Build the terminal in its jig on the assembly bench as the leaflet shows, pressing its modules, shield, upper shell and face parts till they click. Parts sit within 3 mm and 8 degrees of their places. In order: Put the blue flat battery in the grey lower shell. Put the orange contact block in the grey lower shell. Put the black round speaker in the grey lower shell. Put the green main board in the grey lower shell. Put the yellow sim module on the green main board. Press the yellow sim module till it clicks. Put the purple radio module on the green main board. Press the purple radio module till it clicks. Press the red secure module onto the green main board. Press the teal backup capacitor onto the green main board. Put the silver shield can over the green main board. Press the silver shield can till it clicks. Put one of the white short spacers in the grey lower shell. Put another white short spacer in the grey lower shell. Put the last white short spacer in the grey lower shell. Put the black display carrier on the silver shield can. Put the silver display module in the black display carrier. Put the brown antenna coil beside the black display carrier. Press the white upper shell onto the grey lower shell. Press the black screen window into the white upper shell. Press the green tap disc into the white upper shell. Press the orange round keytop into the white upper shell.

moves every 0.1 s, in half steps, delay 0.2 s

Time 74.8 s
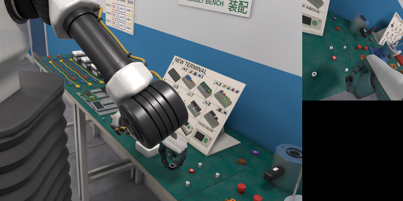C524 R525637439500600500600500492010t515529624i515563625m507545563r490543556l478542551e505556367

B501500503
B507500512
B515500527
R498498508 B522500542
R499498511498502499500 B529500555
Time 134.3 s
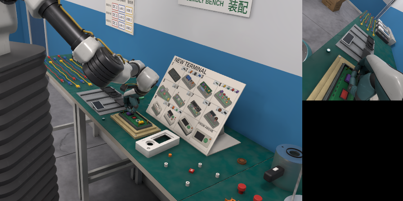C524 R484647545499600500443500582000t518540607i519552608m507543574r490540566l478539560e467567462

R498504499498500499500m500500497r500500497l501500497
Rm500500497r500500497l501501497
Rm500500497
Rm500500497r500500497l500500498
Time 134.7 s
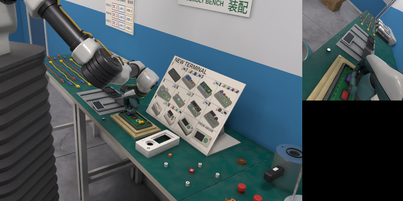C524 R484648545500600500442500582000t517540606i519550607m507543571r490540563l479539557e467568463

R498500499t501507497i501495497r500500499
R498494499t501502499i500501499m500500502r500500502l501500502
R501478498500504500500t501497500i499507500m500501504r500500502l501499503
R503454497500508500500t501495501i499508501m500501504r500501504l500500505
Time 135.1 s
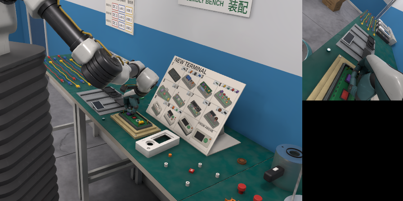C524 R484648545500600500442500582000t517540606i519550607m507543567r490540560l479539554e467568462

R508450486498522499500t500495501i499507501m499501503r500501503l500500503
R514466474498544499500r500500502l500500502
R521484463501558498500t500498500i500503500m500500502r500500502l500500501
R520492465501558498500
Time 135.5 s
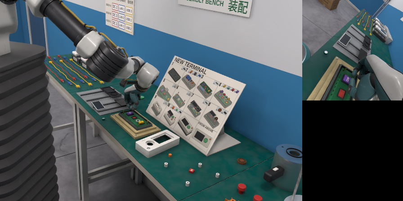C524 R486641544500600499449501586000t518536606i518558608m507544572r490541564l479539559e472559458

R518498471500552500500t500499500m500499501r500500501
R516500474500550500500m500499501
R515500476500548500500t500499500
R513500475500546500500t500499500
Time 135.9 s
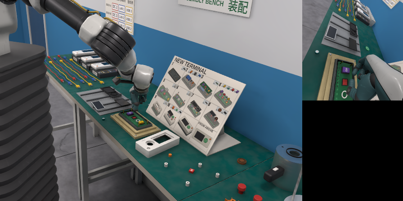C524 R490639537500600499485501599003t518534606i518561608m506544574r490540566l479539560e476546450

R514500474500546500500
R515500472501546498500
R517500473501548498500t500499500i499501500
R520500472501554498500
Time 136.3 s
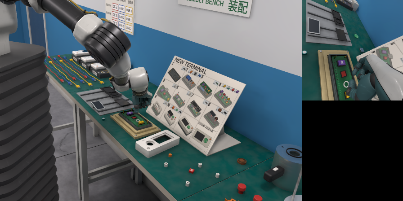C524 R493640532499600499518501598004t518533606i518561608m506543574r490540566l479539560e473546444

R521500468500560500500
R524500463500566500500t500499500i500501500
R528500458500576500500i500501500
R533502451500586500500t500498500i500502500
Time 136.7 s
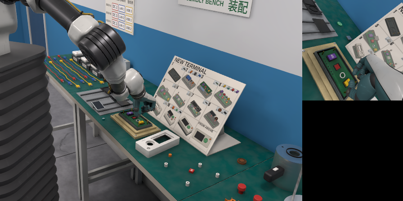C524 R498641525500600499553501585005t518532606i518562608m506543574r490540566l479539560e470546441

R537502444500590500500
R538502441498590499500t500498500i500502500
R544504432498592499500
R550504424498590499500t500498500i500502500
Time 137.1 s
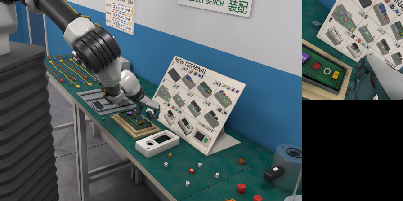C524 R505641515499600500591500542008t518531606i518563608m506543574r490540566l479539560e467548439

R560506409498584499500
R569506397498574499500t500498500
R572506392498552499500
R572506392498530499500t499498500i499502500
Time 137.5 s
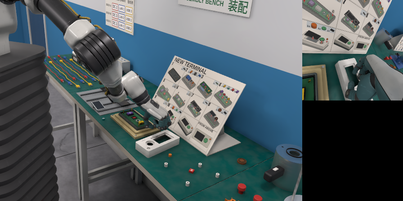C524 R515643499500600500598500481010t518529606i518565608m506543574r490540566l479539560e468549440

R572504390
R572504392500504500500t500498500
R569502393t500499500
R562504403
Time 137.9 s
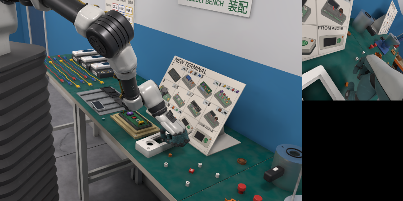C524 R531645476500600500590500456013t517527606i517567608m506543574r490540566l479539560e476536443

R545514430
R523524464
R506518487
R497506501498500499500
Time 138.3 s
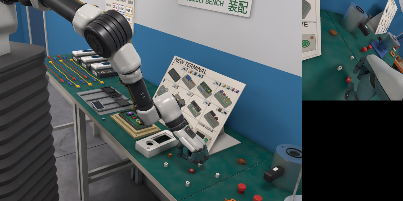C524 R544648457500600500590500456014t517526606i517568608m506543574r490540566l479539560e473539440

hold
hold
R497494501
hold
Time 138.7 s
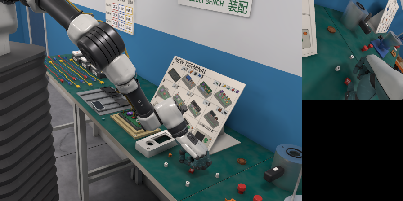C524 R545651455500600500590500456014t517526606i517568608m506543574r490540566l479539560e470545440

R497496501
R497506503500502500500
R494516504
R494520504502504501500
R495518502
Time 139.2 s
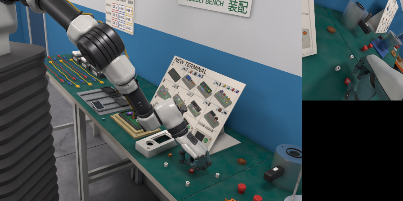C524 R545651455500600500590500456014t517526606i517568608m506543574r490540566l479539560e469546440

R497510503
R497502503t501505500i501495500
R498498504
Rt500504500i500495500
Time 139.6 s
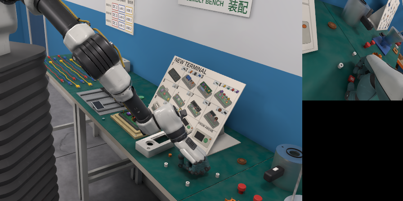C524 R544656455499600501589501454014t517526606i517568608m506543574r490540566l479539560e466553441

R497496501t500502500i501495500
Ri501495500
Rt500502500i501495500
Rt500499500i500499500
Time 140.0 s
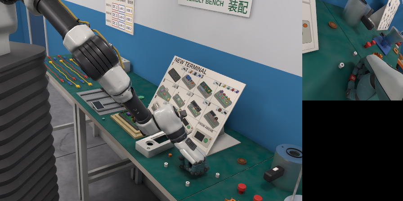C524 R544656455500600501589501454007t518531606i518562608m506543574r490540566l479539560e466554441

Rt500501499i500498498m500500499r500500499l500500499
Rt500504498i500496497m500500497r500500497l501500497
Rt501506497i501495497
R497494503m500500497r500500497
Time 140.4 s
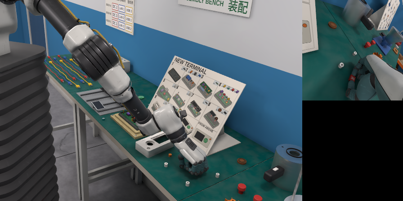C524 R544656455500600501589501454006t518531606i519559608m506543574r490540566l479539559e466554441

Rt500506497i501493497m500500497r500500497l501500497
Rt500505498m500500497
Rm500500497r500500497
Rm500500497r500500497l500500498
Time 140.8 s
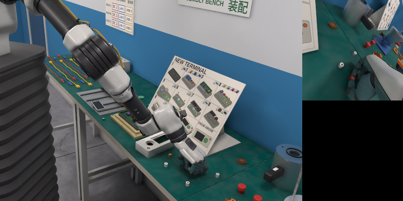C524 R544656455500600501589501454004t518533606i519559608m506544570r490540562l479539556e466553441

hold
R498492504m500500497r500501497l500501498
R498486504498500499500
R498468504
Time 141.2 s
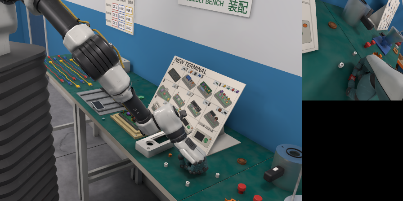C524 R544656455500600501589501454004t518533607i518559608m507544567r490540559l479539553e466553441

R494448508m500501498r499501499l500501499
R475446535
R449458573
R432472601r500502499l500501499
